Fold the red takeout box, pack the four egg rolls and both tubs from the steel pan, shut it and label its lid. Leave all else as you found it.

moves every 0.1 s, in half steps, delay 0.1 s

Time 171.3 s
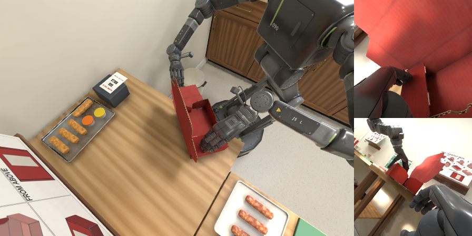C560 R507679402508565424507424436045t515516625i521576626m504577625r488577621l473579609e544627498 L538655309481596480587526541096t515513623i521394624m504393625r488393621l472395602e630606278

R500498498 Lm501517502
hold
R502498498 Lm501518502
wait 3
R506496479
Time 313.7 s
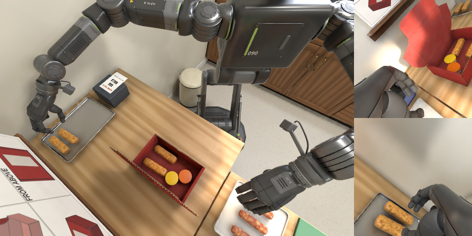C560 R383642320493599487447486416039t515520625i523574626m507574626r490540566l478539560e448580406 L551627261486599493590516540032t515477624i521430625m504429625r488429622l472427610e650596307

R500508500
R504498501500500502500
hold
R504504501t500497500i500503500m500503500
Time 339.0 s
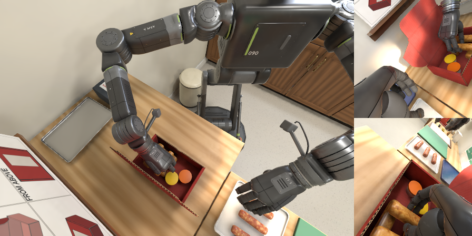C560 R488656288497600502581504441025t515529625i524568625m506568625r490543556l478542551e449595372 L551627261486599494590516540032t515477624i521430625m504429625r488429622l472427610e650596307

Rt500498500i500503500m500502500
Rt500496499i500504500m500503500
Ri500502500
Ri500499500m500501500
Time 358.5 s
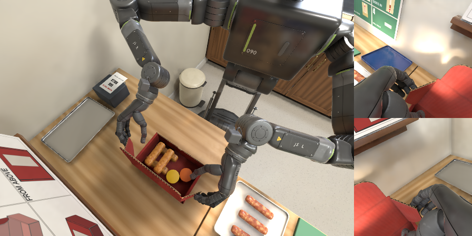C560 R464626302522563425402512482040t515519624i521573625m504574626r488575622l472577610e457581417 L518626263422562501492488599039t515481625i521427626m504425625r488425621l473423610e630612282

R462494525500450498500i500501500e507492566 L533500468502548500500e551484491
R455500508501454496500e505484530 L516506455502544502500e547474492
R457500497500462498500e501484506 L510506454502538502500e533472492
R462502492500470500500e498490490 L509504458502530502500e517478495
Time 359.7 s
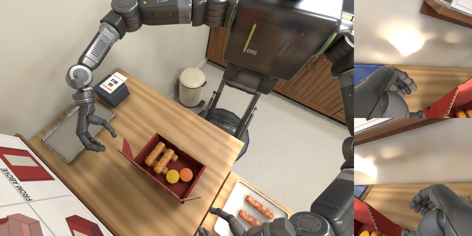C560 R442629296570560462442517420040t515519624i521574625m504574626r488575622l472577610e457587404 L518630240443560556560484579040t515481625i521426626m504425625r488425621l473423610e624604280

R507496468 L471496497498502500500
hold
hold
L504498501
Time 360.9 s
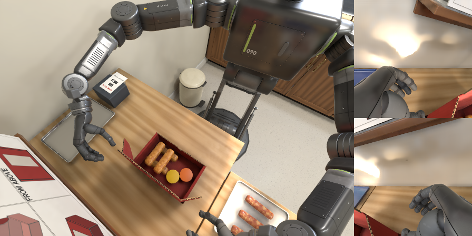C560 R442629291570561461442516420040t515519624i521574625m504574626r488575622l472577610e458588399 L514630240443561556560484578040t515481625i521426626m504425625r488425621l473423610e618604281

R556498507498500502500 L495498554498500502500
R557496500 L488496549e514500498
R556498492 L480496548
R553498487 L475496545
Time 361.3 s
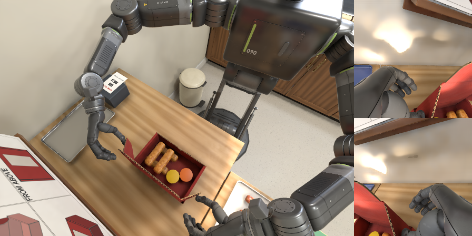C560 R453629292569561461442515420040t514519624i521574625m504574626r488575622l472577610e457587405 L512630250442561555560486579040t515480625i521426626m504425625r488425621l473423610e624605280

R549498479t501500501 L468496538
R546498470 L461498531
R542498462t502500501 L455498524
R536498461 L455496520
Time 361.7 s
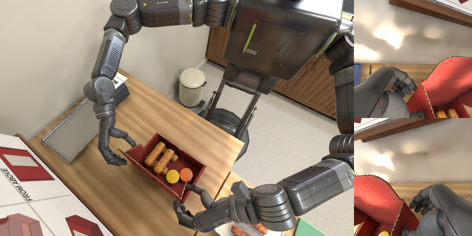C560 R462629287569561461442515420040t514519625i521574625m504574626r488575622l472577610e457585403 L504630258443561555560486579040t514480624i521426626m504425625r488425621l473423610e621605281

R522496474 L472496513
Rt503500500 Lt502501500
R504496499 L502498500t503500500
L502498502
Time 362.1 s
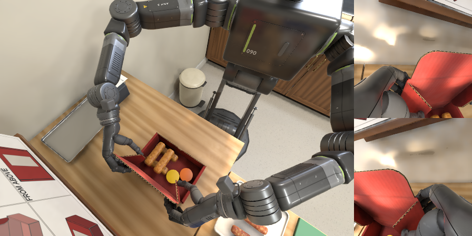C560 R466630282569561461442515420041t514519625i521574625m504574626r488575622l472577610e458585398 L499630259443561555560486579040t514481624i521426626m504425625r488425621l473423610e615604282

Rt502501499
hold
R503496495t501501500i500496501m500494500r500494500l500496500 L498496498502500500500t501500500i500506500m500505500r500505500l500503500
R504492487504500497500t500500501i500496500 L493492493504500497500t499500500
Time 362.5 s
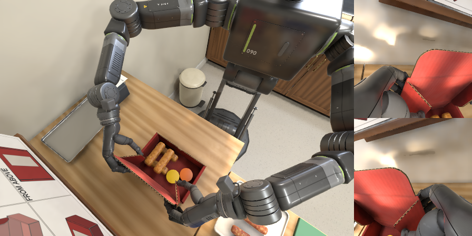C560 R466629282569561461442515420040t515519624i521574625m504574626r488575622l472577610e458585398 L499630259443561555560485579040t515481624i521426626m504425625r488425621l473423610e615604282

R504490485506500497500t500499500i500495500m500494500r500494500l500496500 L492490491506500497500i500506500m500505500r500505500l500503500
Rt501505499m500499499r500494500l500494500 Lt501499500i500501500m501500500r500505500l500504500
Rt502509498i500497499m500499499 Lt503485497i500506498m500502499r500505500l500507500
Rt502511499i500496499m500499499r500498499l500495500 Lt505473494i499511497m500505498r500503499
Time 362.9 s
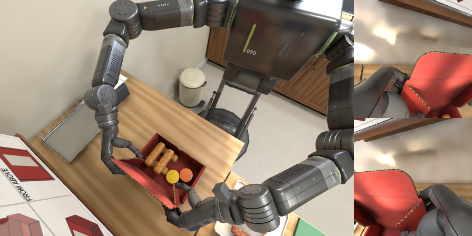C560 R466629280570561463442518420035t514519624i521569625m504569625r488568622l472570610e459584395 L497629258444560557560482578036t513482624i521431626m504430625r488431622l473428610e612603283

Rt501510499m500498500r500497499 L503496504t504467490i499516495m500508498r500505499
R504496501t501509499i500496500m500497500l501498500 Lt501485496i499512497m500504499r500506498
Rt501510498i500496499m500497499l501498500 Lt499498500i500512497m500504500r500501500l499505500
Rt501510498i500495499m500496499l500497500 Lt497509504i501503500m500501501l499506500
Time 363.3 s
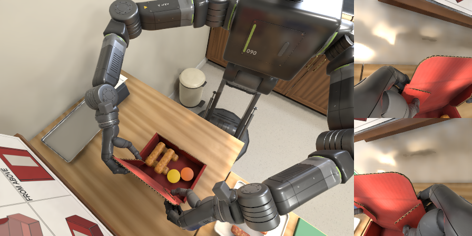C560 R466628280570561463442517420025t515526624i521565625m504567625r487567622l472566610e459584395 L497629258444560557560482578005t516459619i520440623m504436623r488437620l473433610e612603283

Rt501511498i500495499m500496499r500498499l500497500 Lt497510504i501500501l500506500
R502496502i500495499m500496500r500497499 Lt498504502i500502500
Rt501509498i500494499m500495500r500497499l500498500 Lt500495499i500505499m500502500
Rt501510497i500492498m500494499l500497500 Lt501492497
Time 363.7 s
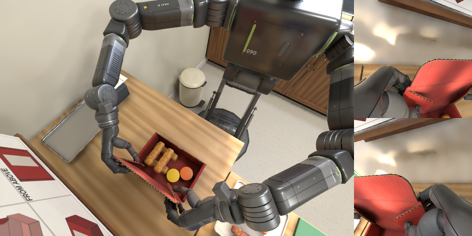C560 R466628280570561463442517420015t515533623i521562624m504564625r487565621l472563610e459584395 L497629258444560557560482578015t513469624i521441624m504437624r488435621l473439610e612603283

Rt501510497i500492498m500494498r501497499l500497500 Lt501489497i500506499m500504500l500503500
Rt501511497i500492498m500494498r500499500l500497500 Li499506499
Rt500510497i500492498m500494498l500497500
Rt500510497i500492498 Li499506498m500502499l500502500
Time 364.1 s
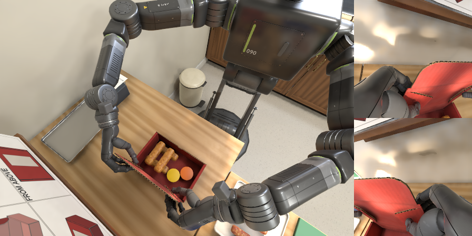C560 R466629280570561463442517420005t516539622i521557623m504559624r488563621l472560610e459584395 L497629258444560557560482578005t514463622i521444624m504441624r488435621l473442610e612603283

Rt500512495i499491497m501493498r500499500l501497500 Lt500494499i500506498m500503500l500502500
Rt501514495i499491497 Li500506498
Rt501516494i499490497m501493498l501497499 Lt500493498i500506498m500502500l500502500
Rt501517493i500489496m500492497r500499500 Lt501489496i499508497m500503498r500501500
Rt501519493i500488496m500491497r500499500 L507496503t501486495i499509496m500504498
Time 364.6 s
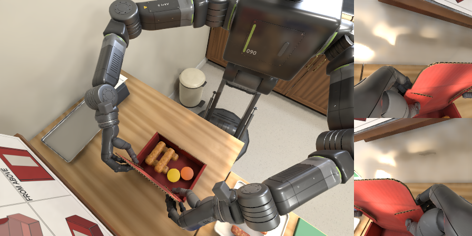C560 R466628280570561463442517420003t515538622i521556624m505558625r487562621l472557609e459584395 L497629258444560557560482578004t514463623i521445624m504443625r488435621l473444610e612603283

Rt501521491i499487495r500498500 Lt501485494i499510496
Rt501520491m500491496 L504496501t501484494i500511496m500505498r500501500l500501500
Rt501516494i499490496m500492496l500501500 Lr500501500
Rt501518493i500489496m500491496r500499500 Li500512496
Rt501515495i500491497m501493497 Lt501488496i499509497r500501500
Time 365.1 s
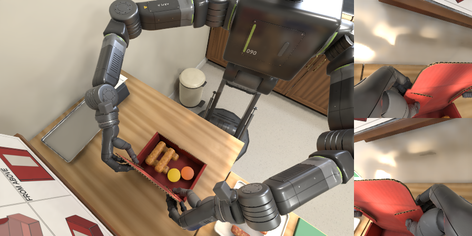C560 R466628280570561462442517420003t515538623i521555624m503557625r487560621l472557609e459584395 L498629258444560557560482578002t513463623i521446625m504444624r488436621l473446610e612603283

Rt500505498i499497499m500498499l500499500 Lt500496499i499503499m500501500r500499500
Rt500500499i499501500m500501500r500501500l500499500 Lt500501500i499499500m500499500l500499500
Rt500499500i499502500m500502500r500502500l500501500 Li500498500m500498500r500498500l500498500
Rt500499500i500502500m500502500r500503500l500503500 Lt500501500i500498500m500498500r500497500l500497500
Rt500499500i500502500m500502500r500503500l500504500 Lt500501500i500498500m500497500r500497500l500496500
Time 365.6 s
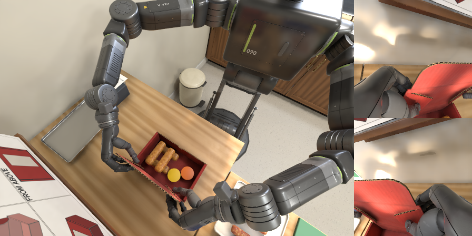C560 R466628280570561462442517420008t515536623i520557625m504559625r487561621l472557609e459584395 L498628258444560557560482578007t513465623i521444625m504442625r488435621l473445610e612603283

Rt500495500i500506500m500506500r500506500l500507500 Lt501505500i500493500m500494500r500494500l500494500
Rt501487500i501514500m500509499r500510500l500511501 Lt502513500i500487499m500488500r500489500l500483500
Rt501479500i501520499m501517499r500511501l500516501 Lt503521500i500478499m500486501r500488501l500480500
Rt501476500i501517500m500515500r500512501l500513500 Lt503523500i500482500m500485501r500487501l500483500
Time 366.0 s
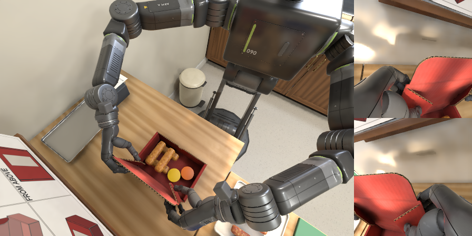C560 R466628280570561463442517420026t514527623i520567625m504567625r487570621l472567610e459584395 L498628258444560557560482578026t513474624i521434625m504433625r488426621l473433610e612603283

Rt501480499i500509500r500509500l501512499 Lt503519499i500490500r500493500l500490499
Rt501487499i500502500r500505500 Lt502512499i500498501r500498500
R503496504i500499500 L507498503r500502500
R497496517502498498500t502499500 L527496503502498498500t502501500r500503500
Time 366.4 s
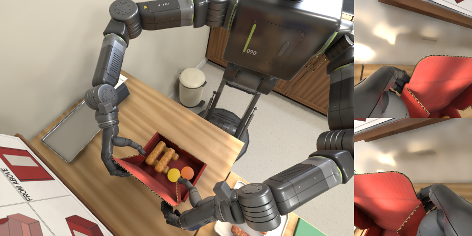C560 R466628280570561463442517420062t515503623i521580625m504580625r487580621l473581609e459584395 L498628258444560557560482578061t516497623i521420625m504421626r488418622l473419609e612603283

R491496530505496495500t501504501 L547496500503496495500t500496501e544492486
R481496534t500509501 L555496488504496497500t499491502
R475496529t499510501 L552494475t498491501
R468498526t499509501e498500514 L551500469t498497501
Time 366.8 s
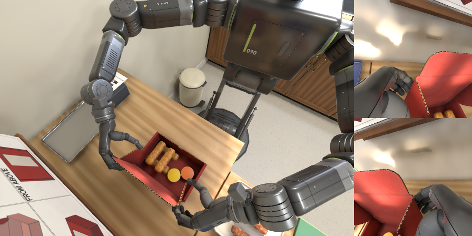C560 R463628286572560465444521420057t516507624i521579625m504580625r487580622l473581609e458585398 L506628257443560557558480579057t516492624i521420626m504420626r488420622l473419609e620602280

R466500524 L549498467t499495500
R466498526 L549496469t500491499i500505499m500503499
R466500526 L548498471498502500500t500498500i500501500m501500500
R468496526 L544500484489510504500t500499500i500499500
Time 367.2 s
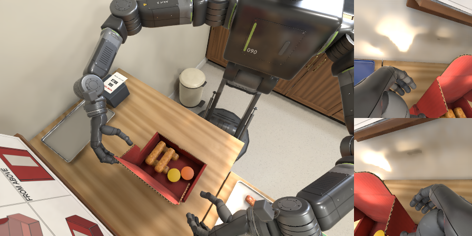C560 R455628291572560465444521420051t515514624i521579625m504580625r487580622l473581609e458585402 L516628250443560557558480579047t515484624i521423625m504422625r488420622l473419609e627603280

R470496526500500502500 L540506499479518506500m500499500
R473482521499498508500 L537512516465528510500
R478466516498494514500 L538516530454538514500
R491438506497488529500 L537518536450542515500
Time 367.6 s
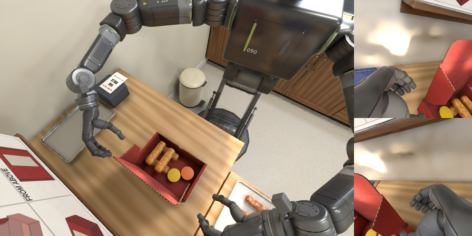C560 R448627296570563466444518419050t515514624i521579625m504580625r487580622l473581609e457586405 L524631250449568553570498571049t515485624i521421625m504421625r488420622l473419609e634606280

R501414496495482541500 L537518538448544517500e540534509
R508404488494480548500 L537520538448544517500
R511408484496480549500e505448483 L537520538450542515500
R531418466504482546500e510440464 L537518538450542515500
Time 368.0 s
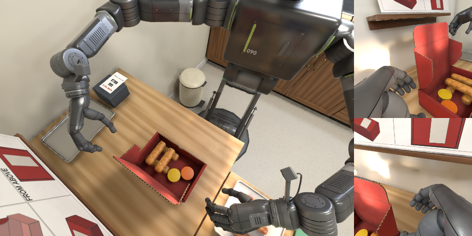C560 R447610295553580471452500412050t515514624i521579625m504580625r487580622l473581609e457580405 L532636257455580539587529541049t515485624i521420625m504421625r488420622l473419609e643614282

R551438453513486542500e517440444 L535518537450542515500
R569456441519490537500e524442429 L533522539448544517500
R577468438522494535500e535438419 L528526544450542515500
R580472437522494533500 L507530552460534513500
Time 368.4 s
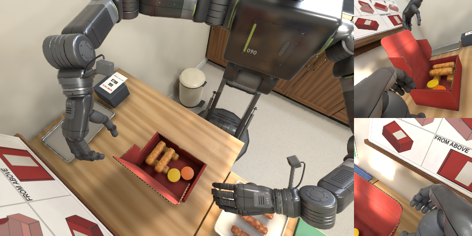C560 R457599285529594484461496408050t515514624i521579625m504580625r487580622l473581609e461567395 L539641264455587522589546499049t515485624i521420625m504421625r488420622l473419609e649620286

R579472438522494531500 L484536560469526509500
R579474438524496530500 L466538559483514505500
R574476445521496529500 L458530550
R549484465513496518500 L471518529
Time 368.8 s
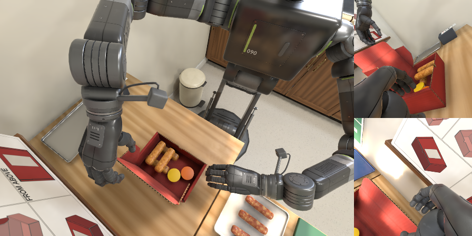C560 R473594272507600501465504406050t515514624i521579625m504580625r487580622l473581609e471556375 L534649275453587512584549476049t515485624i521420625m504421625r488420622l473419609e649627289

L490504512
hold
hold
hold
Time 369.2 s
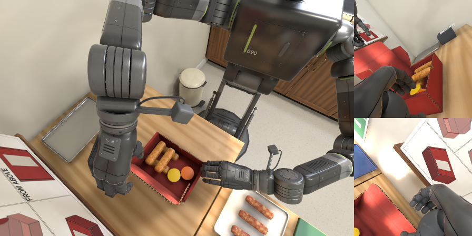C560 R476593269502600506466506406050t515514624i521579625m504580625r487580622l473581609e477553368 L532650278453587512584549477049t515485624i521420625m504421625r488420622l473419609e647628289

hold
L500498500
L498498500
hold
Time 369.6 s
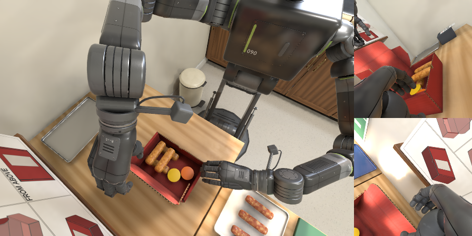C560 R476593269502600505466506406050t515514624i521579625m504580625r487580622l473581609e477553368 L532650278453587513584549477049t515485624i521420625m504421625r488420622l473419609e647628289

L500498502
hold
R502496502
R502508500e503498495 L502504502
R500532498504500499500e503508491 L502512502
R498550498506502499500e500518488 L503520504500502500500
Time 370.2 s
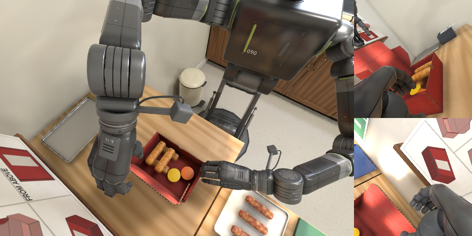C560 R476595268502600506466506406050t515514624i521579625m504580625r487580622l473581609e478553367 L532651278453587512584549477049t515485624i521420625m504421625r488420622l473419609e646629290

R495554497506502499500e500522486 L503524504
R498540498 L502518502
R500520500 L502508502
hold
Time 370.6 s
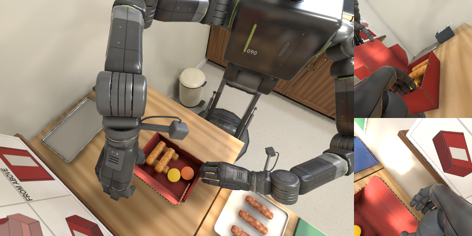C560 R476604268503600509465510407050t515514624i521579625m504580625r487580622l473581609e477556366 L532654278452587513583550476050t515485624i521420625m504420625r488420622l473419609e646630291

Li500501500
Lm500502501
hold
Li501501500
R500496502 Lm500503501
Li500501500
R501496504
L500508502
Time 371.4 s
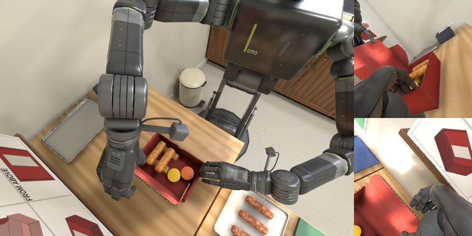C560 R476605268503600509465509407050t515514624i521579625m504580625r487580622l473581609e477557365 L532654278452587513583550476050t515485624i521421625m504420625r488420622l473419609e646630291

hold
Rt500502500i500498500m500497500r500497500l500497500 Lm500503500
Rt500505500i500495500m500495500r500495500l500494500
Rr500495500
Rt500504500i500496500m500495500r500495500l500494500 Lm500504501
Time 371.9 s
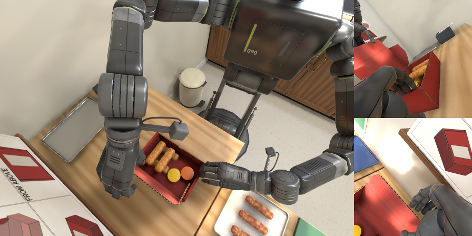C560 R476605268503600509465509407043t515518624i521575625m504576625r487576622l473576609e477557366 L532654278452587513583550476050t515485624i521421625m504420625r488420622l473419609e646631291

Rt500504500i500496500m500495500r500495500l500495500
Rt500504500i500496500m500495500r500495500l500495500
Rt500504500i500496500m500495500r500495500l500495500
Rt500504500i500496500m500495500r500495500l500495500 Lm500504500
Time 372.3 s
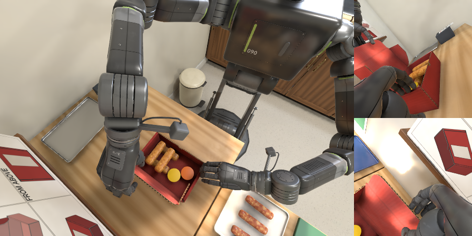C560 R476605268503600509465509407034t515522625i521571625m504571625r487570622l473571609e477557366 L532654278451586513583550476049t515485624i521421625m504420626r488420622l473419609e646631291

Rt500505500i500496500m500495500r500495500l500495500
Rt499505500i500496500m500495500r500495500l500495500
Rt499505500i500496500m500495500r500495500l500495500
Rt500505500i500496500m500495500r500495500l500496500
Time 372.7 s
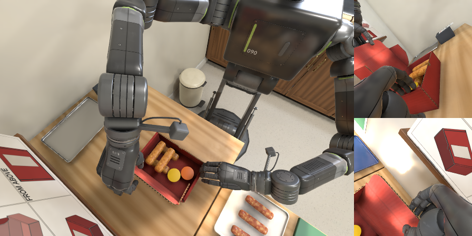C560 R476605268503600509465509407023t515527625i521566625m504564625r487564622l473565609e477557366 L532654278451586513583550476049t515485624i521421625m504420626r488420622l473419609e646631291

Rt500505500i500496500m500495500r500495500l500496500
Rt500505500i500496500m500495500r500495500l500495500
Rt500505500i500496500m500495500r500495500
Rt500505500i500496500m500495500r500495500l500495500 Lm499504499
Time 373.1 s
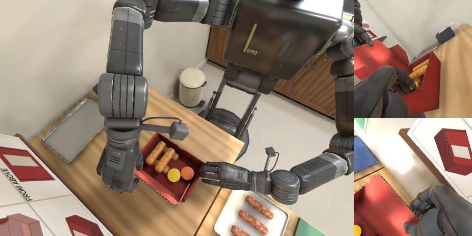C560 R476605268503600509465509407011t515534625i521561625m504558625r487557622l472558609e477557366 L532654278451586513583550476049t515485624i521421625m504420626r488420622l473419609e646631291

Rt500505500i500496500m500495500r500494500l500495500
Rt500505500i500496500m500495500r500495500
Rt500505500i500496500m500496500l500497500
Rt500505500i500496500 Li500499500
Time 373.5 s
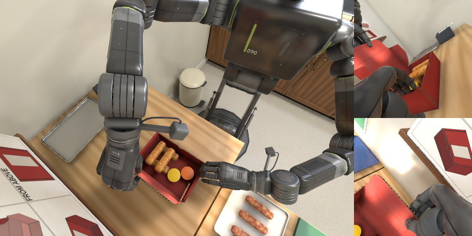C560 R476605268503600509465509407002t515538625i521557625m504552626r487552622l472554609e477557366 L532654278452587513583550476049t515485624i521421625m504421625r488420622l473419609e646631291

Rt500503499i500499500r500498500l500498500
Rt501512495i500496498m501497498r500498500l500498500 Lm500504501
Rt502521491i499491496m501494497
Rt503526488i499487495m501492496
